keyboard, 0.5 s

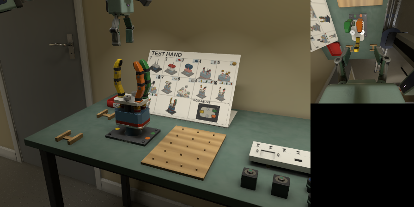R -107 101 872, 0 100 0, -45 0 -89, 67. Base. Camera 456, -1 35 94, 100 2 0

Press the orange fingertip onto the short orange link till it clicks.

> a9 r4 w2 z29
